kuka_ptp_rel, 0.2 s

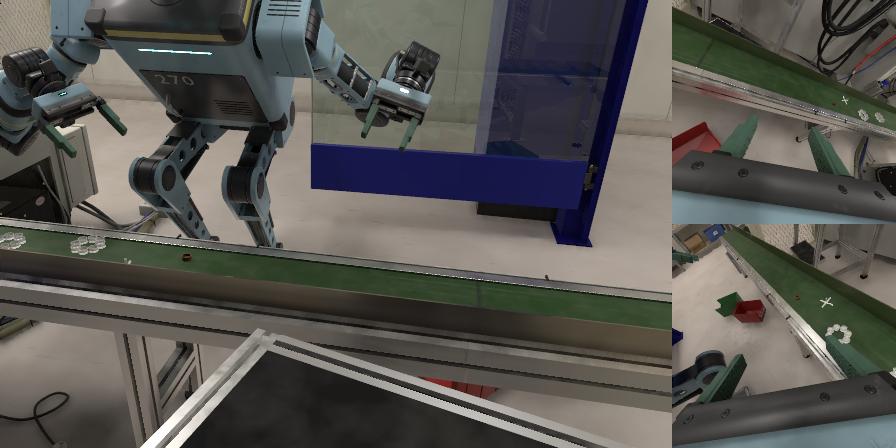R joints 65 38 -21 144 -111 78 -1, 449 -88 567, 23 77 -60, 92 -37 -12, 110. L joints 1 24 77 139 -83 77 -13, 345 480 582, 77 -24 -59, -10 -96 25, 70. Torso joints 22. Camera 1401 580 912, -88 -16 -44, -19 98 2

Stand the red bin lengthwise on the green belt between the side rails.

L: PTP_REL {A1 0.26, A2 -1.87, A3 -3.54, A4 -0.59, A5 -6.62, A6 -2.95, A7 5.03}
